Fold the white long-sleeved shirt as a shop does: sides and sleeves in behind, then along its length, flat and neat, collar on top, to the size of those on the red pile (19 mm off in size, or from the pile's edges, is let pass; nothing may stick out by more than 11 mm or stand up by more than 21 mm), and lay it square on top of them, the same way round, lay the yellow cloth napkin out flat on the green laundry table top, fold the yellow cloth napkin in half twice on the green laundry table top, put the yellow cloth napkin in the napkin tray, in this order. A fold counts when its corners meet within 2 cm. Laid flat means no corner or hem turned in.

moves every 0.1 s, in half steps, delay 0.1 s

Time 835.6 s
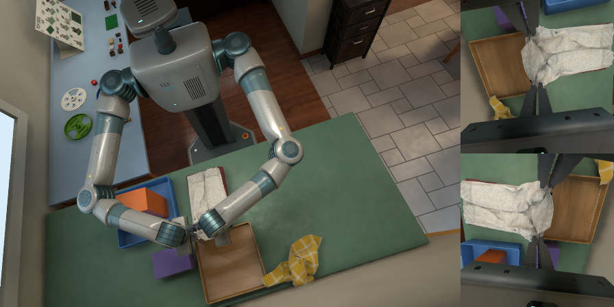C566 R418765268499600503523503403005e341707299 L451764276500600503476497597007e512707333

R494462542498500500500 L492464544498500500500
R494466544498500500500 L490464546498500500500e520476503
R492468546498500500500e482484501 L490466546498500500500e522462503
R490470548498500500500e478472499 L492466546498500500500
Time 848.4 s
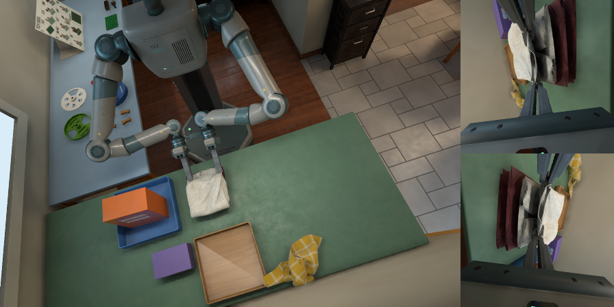C566 R402789336520554418513416448005e311737362 L439790344520554418487584552006e507733397

R500506508e506506502 L502504506
R500500506496500500500
L500500504498500500500
hold
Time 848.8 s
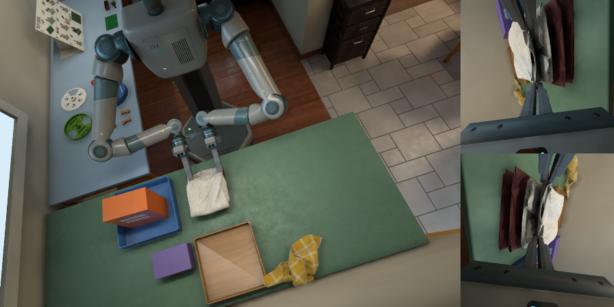C566 R402791337521550416512413452005e312739363 L439791345521550416488587548006e507735398

R500498502
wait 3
R500498500
hold
hold
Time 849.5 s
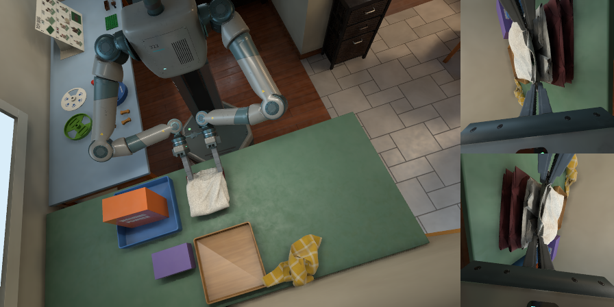C566 R402791337521550416512413452005e312739363 L439791345520549415488587548006e506736398

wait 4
R500496500500500500514 L502494498500500500503
R500492498500500500521 L502490496500500500520
R502486496 L502488496
R502486498 L500486498
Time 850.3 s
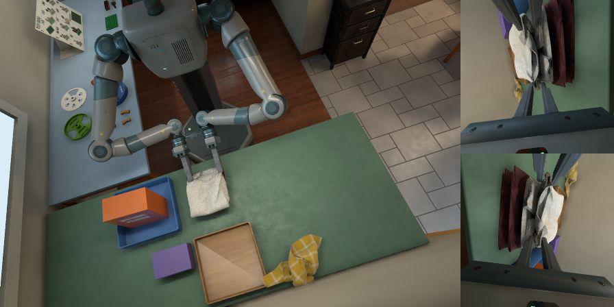C566 R402790336521550416512413452026e312738362 L439791345520549416488587548026e507735398

R500488508 L498488506
R497494518 L495492516
R495496528 L493494528
R495498532500502500505 L491494534500500500505e492506498
